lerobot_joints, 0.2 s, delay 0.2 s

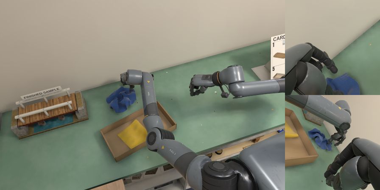R joints 51 54 -55 128 42 -55 41, 530 20 162, 18 18 -97, 68 69 26, 0, tips 15 41 123, 24 49 124, 6 45 63, -14 43 56. L joints 55 25 -27 49 26 -57 17, 805 265 52, 7 11 -99, -100 3 -6, 22, tips 17 -20 124, 26 -73 125, 6 -44 75, -13 -40 66. Torso joints 654. Camera -50 464 1027, 60 -19 -77, -38 -92 -7
{"right_j1.pos": 50.8, "right_j2.pos": 53.9, "right_j3.pos": -55.1, "right_j4.pos": 128.0, "right_j5.pos": 41.9, "right_j6.pos": -55.4, "right_j7.pos": 41.1, "right_grip.pos": 0, "right_thumb_x.pos": 15.1, "right_thumb_y.pos": 41.3, "right_thumb_z.pos": 122.8, "right_index_x.pos": 23.6, "right_index_y.pos": 49.0, "right_index_z.pos": 124.3, "right_middle_x.pos": 5.6, "right_middle_y.pos": 45.0, "right_middle_z.pos": 63.2, "right_ring_x.pos": -13.5, "right_ring_y.pos": 42.6, "right_ring_z.pos": 56.2, "left_j1.pos": 55.3, "left_j2.pos": 24.9, "left_j3.pos": -26.9, "left_j4.pos": 49.0, "left_j5.pos": 25.8, "left_j6.pos": -56.7, "left_j7.pos": 17.5, "left_grip.pos": 23, "left_thumb_x.pos": 16.8, "left_thumb_y.pos": -19.6, "left_thumb_z.pos": 123.7, "left_index_x.pos": 25.9, "left_index_y.pos": -72.7, "left_index_z.pos": 124.8, "left_middle_x.pos": 5.6, "left_middle_y.pos": -43.5, "left_middle_z.pos": 74.6, "left_ring_x.pos": -13.1, "left_ring_y.pos": -40.4, "left_ring_z.pos": 66.4, "t1.pos": 654.2}

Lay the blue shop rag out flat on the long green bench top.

{"right_j1.pos": 50.8, "right_j2.pos": 53.9, "right_j3.pos": -55.1, "right_j4.pos": 128.0, "right_j5.pos": 41.9, "right_j6.pos": -55.3, "right_j7.pos": 41.1, "right_grip.pos": 0, "right_thumb_x.pos": 17.4, "right_thumb_y.pos": 47.4, "right_thumb_z.pos": 120.9, "right_index_x.pos": 22.9, "right_index_y.pos": 41.8, "right_index_z.pos": 121.3, "right_middle_x.pos": 5.6, "right_middle_y.pos": 45.0, "right_middle_z.pos": 63.1, "right_ring_x.pos": -13.4, "right_ring_y.pos": 42.4, "right_ring_z.pos": 56.4, "left_j1.pos": 54.7, "left_j2.pos": 24.4, "left_j3.pos": -24.4, "left_j4.pos": 50.0, "left_j5.pos": 24.6, "left_j6.pos": -59.4, "left_j7.pos": 25.0, "left_grip.pos": 23, "left_thumb_x.pos": 16.5, "left_thumb_y.pos": -19.5, "left_thumb_z.pos": 123.8, "left_index_x.pos": 26.1, "left_index_y.pos": -72.7, "left_index_z.pos": 124.7, "left_middle_x.pos": 5.6, "left_middle_y.pos": -43.5, "left_middle_z.pos": 74.7, "left_ring_x.pos": -13.3, "left_ring_y.pos": -41.0, "left_ring_z.pos": 66.3, "t1.pos": 654.2}
